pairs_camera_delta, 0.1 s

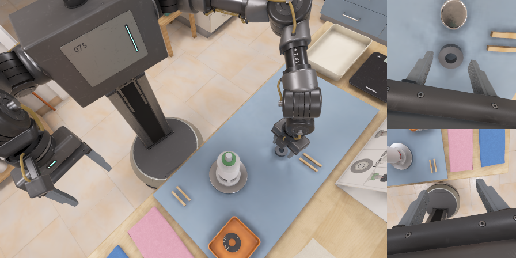R -214 109 470, 32 57 75, -64 72 -28, 80. L 319 66 815, 12 45 88, 57 70 -44, 60. Base. Camera 840, -12 -45 -88

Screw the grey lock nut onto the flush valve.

R: position x=+0 y=+0 z=+0 | L: position x=+0 y=+1 z=+1 | base forward=+0 left=+0 turn_left=+0.0
